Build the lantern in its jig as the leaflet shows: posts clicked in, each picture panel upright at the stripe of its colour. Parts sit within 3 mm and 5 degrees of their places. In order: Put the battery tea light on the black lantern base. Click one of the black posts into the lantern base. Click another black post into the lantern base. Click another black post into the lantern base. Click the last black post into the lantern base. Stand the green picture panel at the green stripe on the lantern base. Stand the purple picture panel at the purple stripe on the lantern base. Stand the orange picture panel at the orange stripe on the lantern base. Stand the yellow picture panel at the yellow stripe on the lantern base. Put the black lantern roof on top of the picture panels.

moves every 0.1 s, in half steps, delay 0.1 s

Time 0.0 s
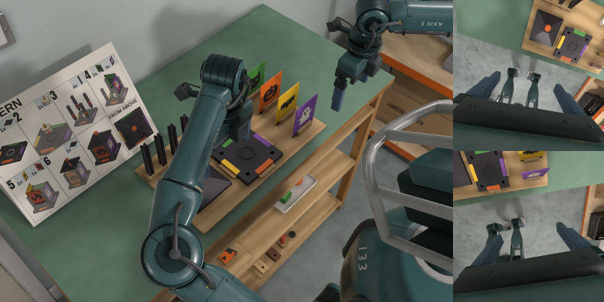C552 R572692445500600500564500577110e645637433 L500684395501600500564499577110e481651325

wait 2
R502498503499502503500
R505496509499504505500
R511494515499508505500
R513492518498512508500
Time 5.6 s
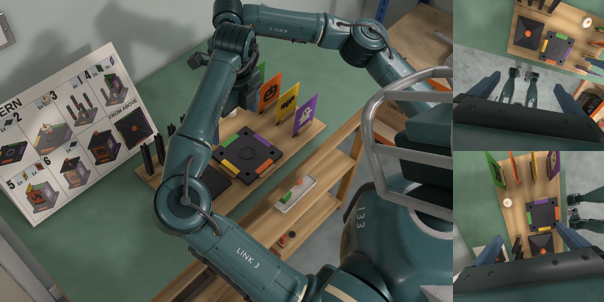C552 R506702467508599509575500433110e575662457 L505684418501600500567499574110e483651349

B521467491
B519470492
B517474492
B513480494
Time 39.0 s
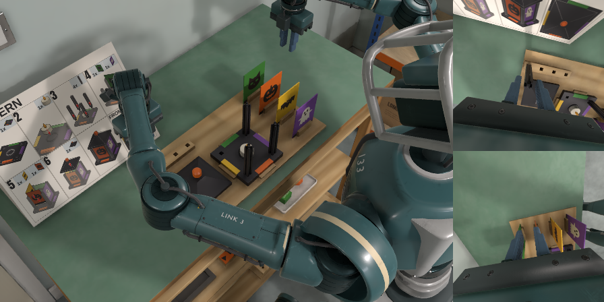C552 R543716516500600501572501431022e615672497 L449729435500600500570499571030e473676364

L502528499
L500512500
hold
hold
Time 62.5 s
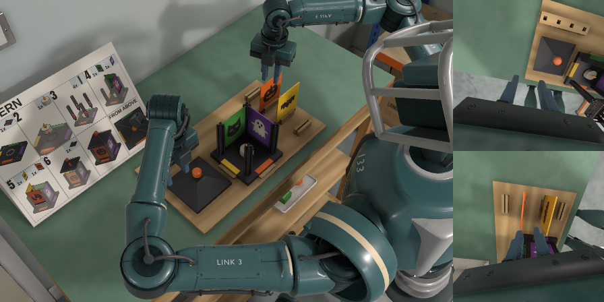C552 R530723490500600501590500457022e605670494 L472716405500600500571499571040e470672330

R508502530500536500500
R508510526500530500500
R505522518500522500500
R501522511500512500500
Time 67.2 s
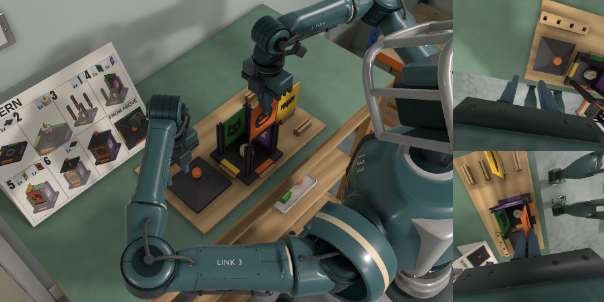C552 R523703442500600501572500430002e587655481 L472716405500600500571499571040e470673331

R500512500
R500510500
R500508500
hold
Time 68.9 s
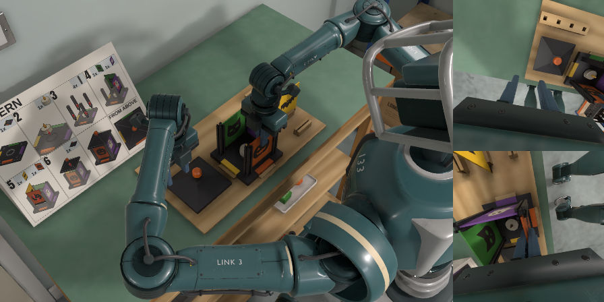C552 R523733442500600501572500431002e584669485 L472716405500600501571499571040e470672330

hold
R499498503500500500515
R499498503500500500508
hold
hold
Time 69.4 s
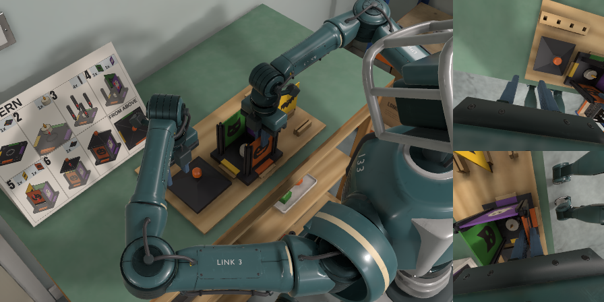C552 R523733443500600501572500431012e584669485 L472716405500600500571499571040e470672330

R502484499500500500512
R501456497
R508440514
R521442545
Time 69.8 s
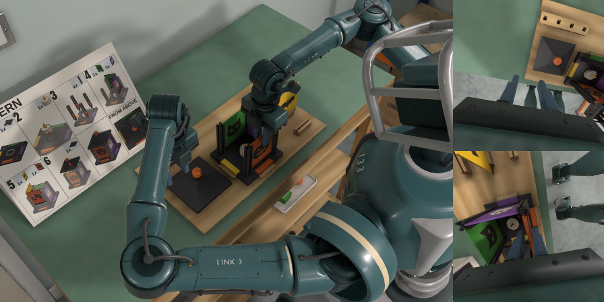C552 R523729442500600501572500431022e585667484 L472716405500600500571499571040e470672330

R536462574
R545488594
R549504601
R550510603
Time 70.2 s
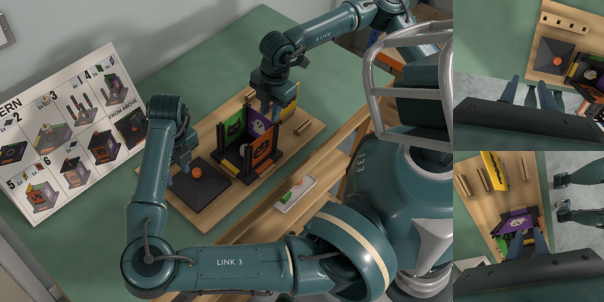C552 R529721457500600501572500430022e597665490 L472716405500600501571499571040e470672330

R549510601e575510522
R549510601e572508517
R541514585
R528524558
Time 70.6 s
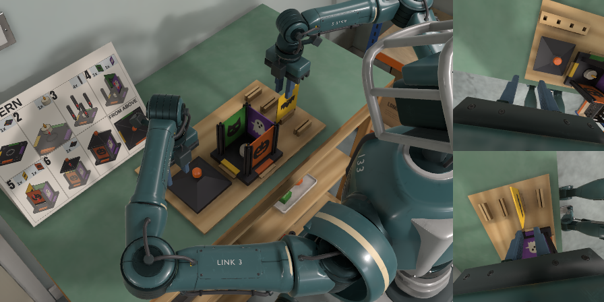C552 R539723479500600500572500431022e613667495 L472716405500600500571499571040e470673330

R515524531
R504512511
hold
hold
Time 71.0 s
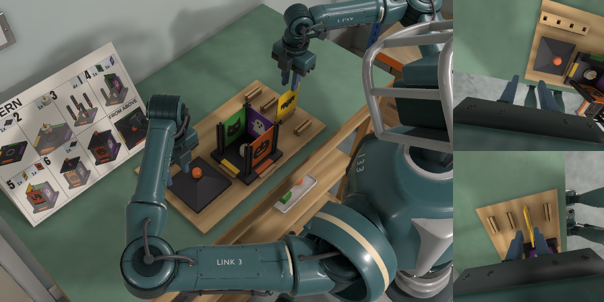C552 R543727487500600500572500431022e618670497 L472716405500600500571499571040e470672330

R500500500
R500512500
R501534497
R501548497
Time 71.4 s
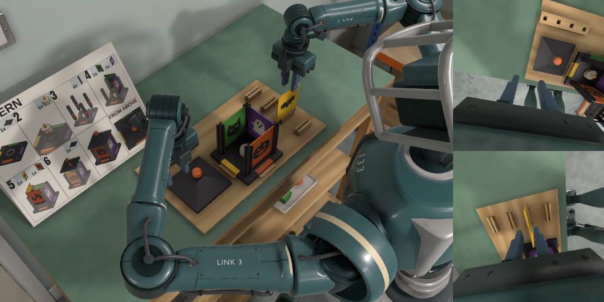C552 R543727487500600501572500431022e618670497 L472716405500600500571499571040e470672330

R501548497
R501536497501500502478
R499518498
hold
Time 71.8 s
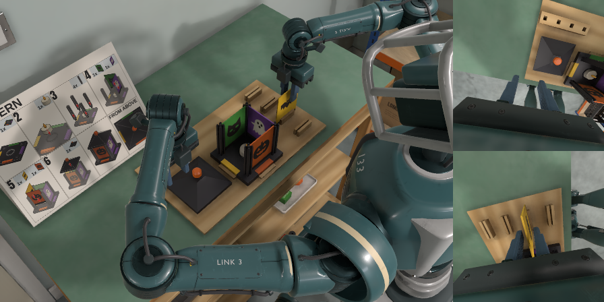C552 R543737486500600501572500431017e618674497 L472716405500600500571499571040e470672331

R500500500
hold
hold
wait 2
R500472500
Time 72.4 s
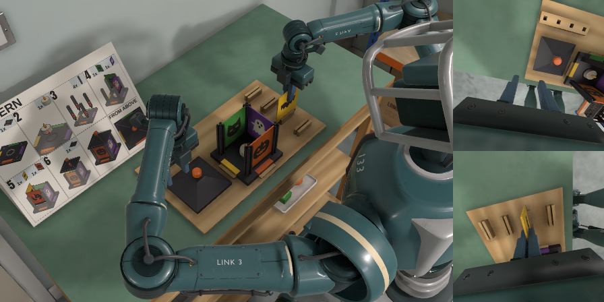C552 R543737486500600501572501431002e618675497 L472716405500600500571499571040e470672331

R498440501499496498500
R498412501499486498500
R500398500500476500500e498454492
R499392498500468500500
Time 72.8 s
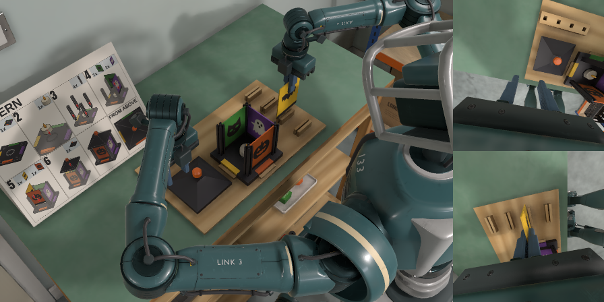C552 R543726487500600501575500434002e618671497 L472716405500600500571499571040e470672331

R497394495500464500500
R489410488499464498500
R482430480499464498500
R474456471500462500500
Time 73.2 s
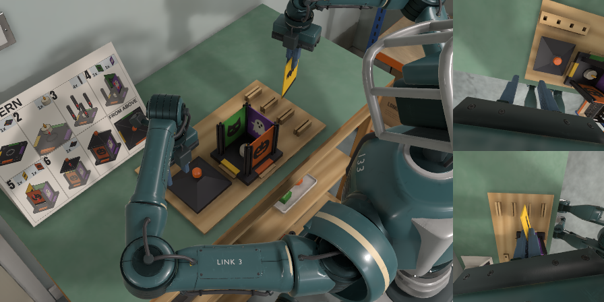C552 R542704485500600501589500454002e616662495 L472716405500600500571499571040e470672330

R467474463501462502500
R462490457500462500500
R460498454500462500500
R459502452500462500500e456492484
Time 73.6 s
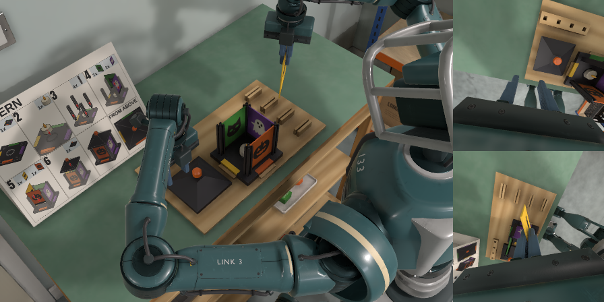C552 R536697478500600501598500481002e608658492 L472716405500600500571499571040e470672330

R459502452500462500500
R457502453500464500500
R457502453500464500500
R459502452501462502500
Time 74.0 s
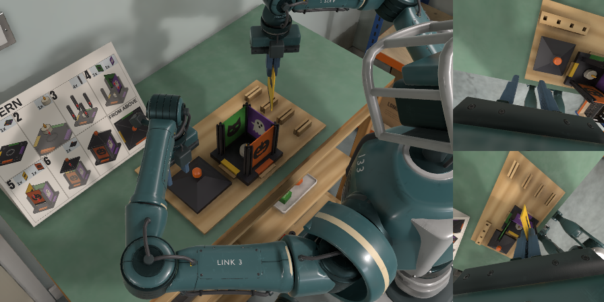C552 R527698467501600501600499510002e597657488 L472716405500600500571499571040e470673331

R459502452501462502500
R459502452500464500500
R459502452498462501500
R459500452498462501500
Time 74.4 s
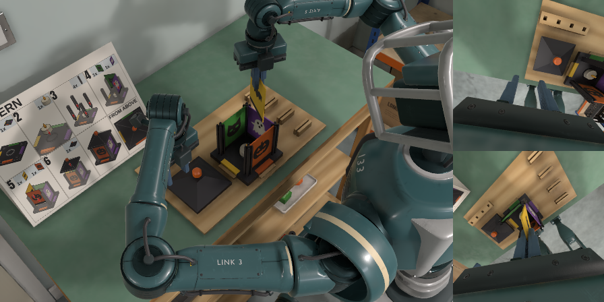C552 R518698457500600501593499537002e587658483 L472716405500600500571499571040e470673331

R460500454500464500500
R460502454500464500500
R461504456501464502500
R469514467501474502500
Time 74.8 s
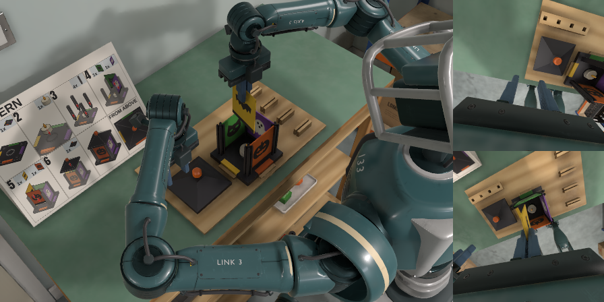C552 R509698447500600501579499561002e577658476 L472716405500600500571499571040e470673331

R481522479500484500500
R492518491500492500500
hold
R500500500
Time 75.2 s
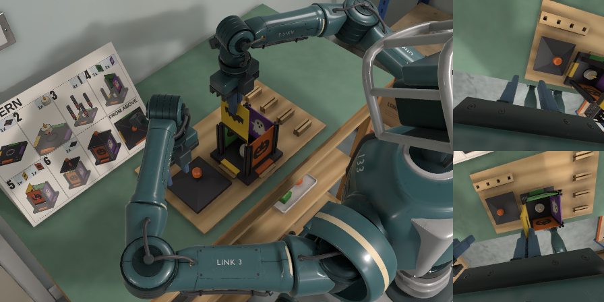C552 R505702442500600501570499572002e572660472 L472716405500600500571499571040e470673331

hold
hold
R501504502
R499508503
R499510503
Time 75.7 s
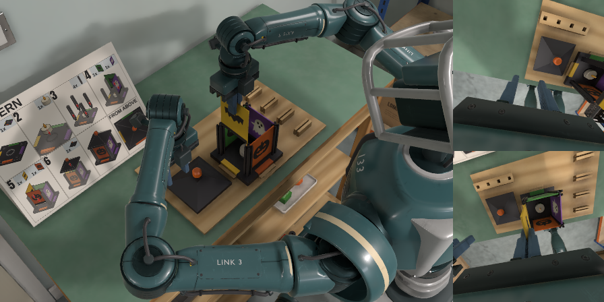C552 R505702442500600501570499572002e572660472 L472716405500600500571499571040e470673331

R501510502
R501510502
R500510500
hold
